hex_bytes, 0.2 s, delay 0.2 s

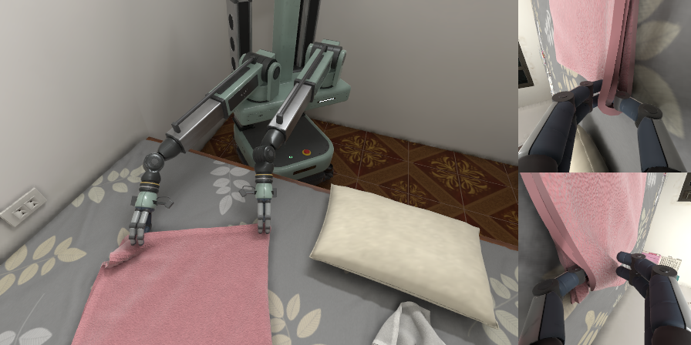R -357 723 394, -6 50 -86, 11 -86 -50, 33, tips 0 -26 145, 12 25 146, -12 24 147. L 24 739 447, 0 60 -80, 0 80 60, 0, tips 0 11 146, 12 -6 147, -12 -7 147. Camera 775, 1 73 69, 100 -1 0

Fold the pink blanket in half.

7FA8117F08008067EED748008218008007E78008007E3800800800800800800800FFF800800800800800800800800800
